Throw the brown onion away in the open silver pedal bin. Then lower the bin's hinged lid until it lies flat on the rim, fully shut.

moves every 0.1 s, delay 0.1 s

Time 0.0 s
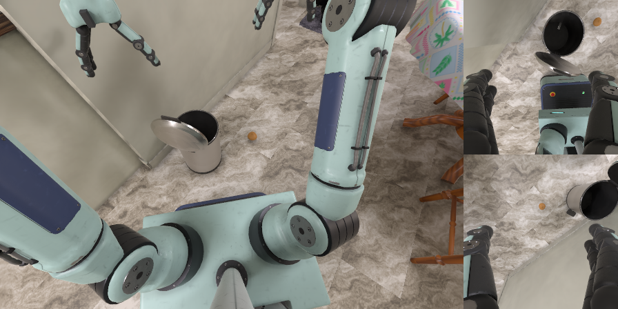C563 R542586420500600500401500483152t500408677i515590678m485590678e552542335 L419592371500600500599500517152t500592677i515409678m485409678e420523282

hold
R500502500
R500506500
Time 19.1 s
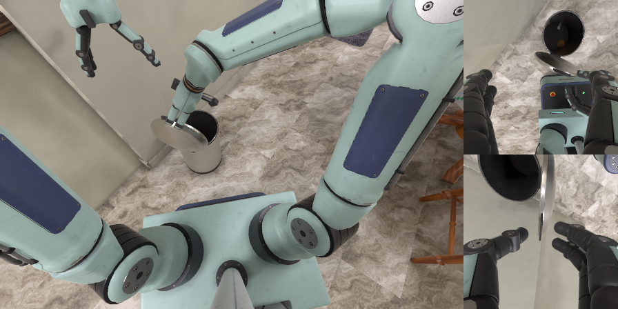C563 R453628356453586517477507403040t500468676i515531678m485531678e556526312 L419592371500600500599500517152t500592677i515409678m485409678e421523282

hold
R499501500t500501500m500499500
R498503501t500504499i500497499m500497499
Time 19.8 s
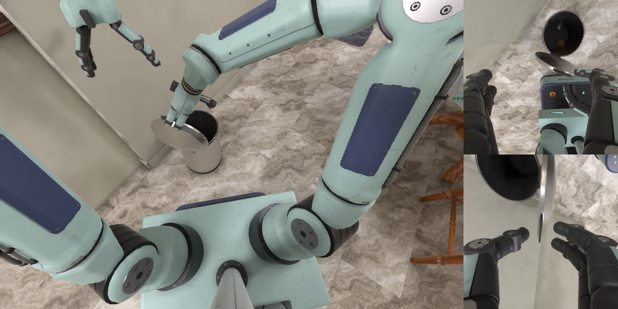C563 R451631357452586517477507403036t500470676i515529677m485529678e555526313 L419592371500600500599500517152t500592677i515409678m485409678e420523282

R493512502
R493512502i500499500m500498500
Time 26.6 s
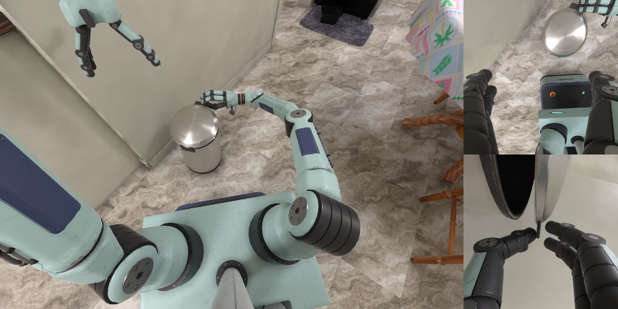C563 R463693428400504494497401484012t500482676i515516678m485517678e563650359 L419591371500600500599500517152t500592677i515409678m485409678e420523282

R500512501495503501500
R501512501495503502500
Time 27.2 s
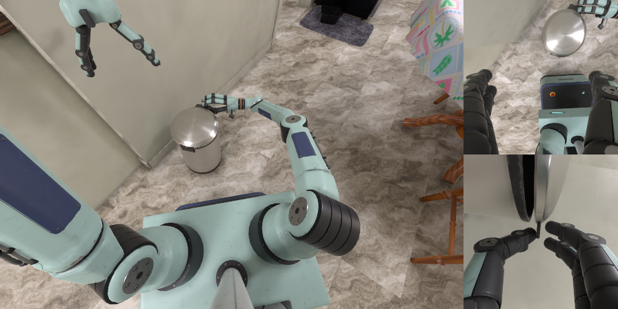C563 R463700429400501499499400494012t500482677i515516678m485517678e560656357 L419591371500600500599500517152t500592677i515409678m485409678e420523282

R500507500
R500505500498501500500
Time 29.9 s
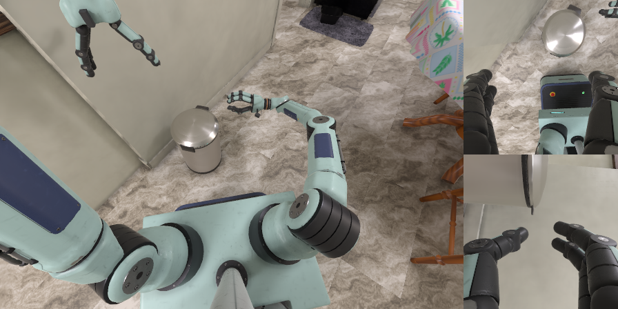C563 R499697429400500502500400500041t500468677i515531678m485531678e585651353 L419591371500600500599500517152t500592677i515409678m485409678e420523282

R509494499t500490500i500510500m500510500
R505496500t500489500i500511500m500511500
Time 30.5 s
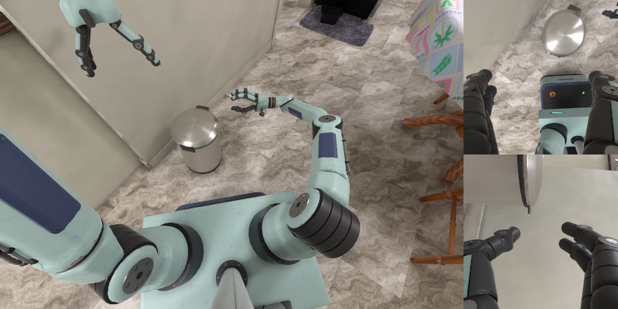C563 R503694429400500502500400500067t500454677i515543678m485543678e589649352 L419591371500600500599500517152t500592677i515409678m485409678e420523282

hold
hold
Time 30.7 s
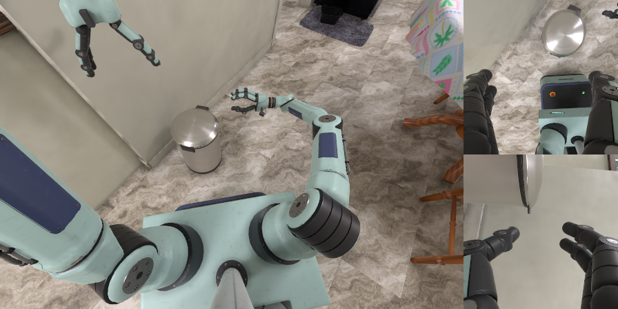C563 R503694429400500502500400500069t500453677i515545678m485545678e589649352 L419591371500600500599500517152t500592677i515409678m485409678e420523282

hold
hold
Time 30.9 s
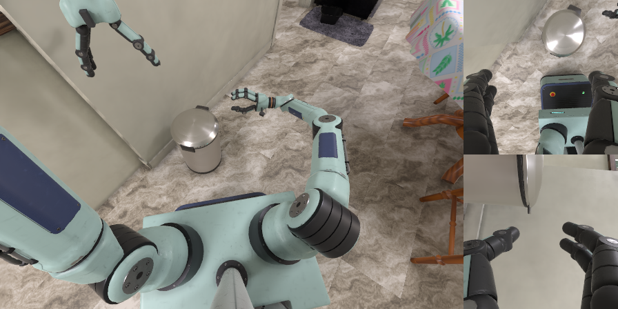C563 R503694429400500502500400500070t500453677i515545678m485545678e589649352 L419591371500600500599500517152t500592677i515409678m485409678e420523282

hold
hold
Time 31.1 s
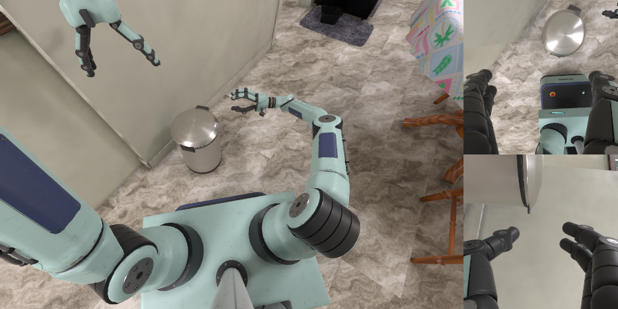C563 R503694429400500502500400500070t500453677i515545678m485545678e589649352 L419591371500600500599500517152t500592677i515409678m485409678e420523282

hold
hold
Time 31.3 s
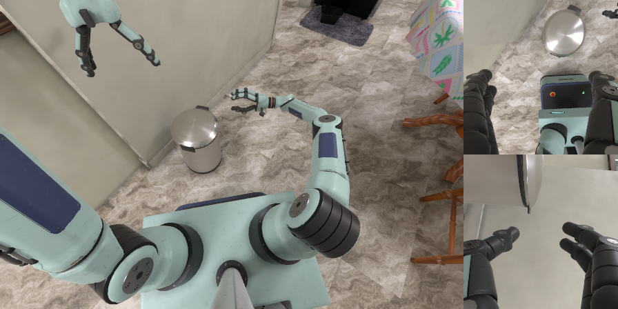C563 R503694429400500502500400500070t500453677i515545678m485545678e589649352 L419591371500600500599500517152t500592677i515409678m485409678e420523282

done
